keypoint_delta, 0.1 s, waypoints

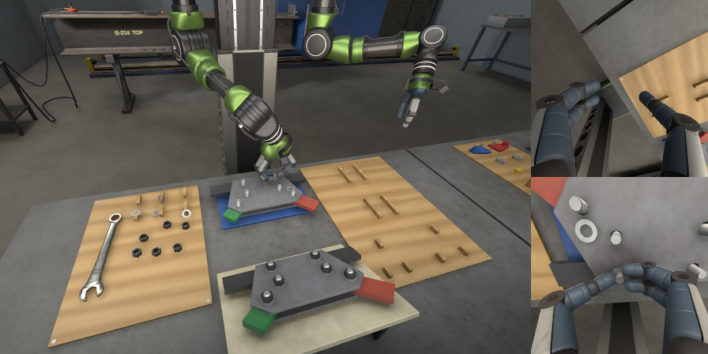R 47 496 602, 0 100 0, -96 0 -29, 9, tips 0 -14 129, 12 12 130, -12 13 130. L 492 373 791, 0 100 1, -31 0 -95, 55, tips 0 37 146, 12 -35 146, -12 -36 146. Base. Camera 537, 2 63 77, 100 -4 0

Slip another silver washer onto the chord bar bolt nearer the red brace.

R501506500491499496508499502t500508495i500495497m500494497 L499500500499499495502499503i500500500m500500500 B500500500
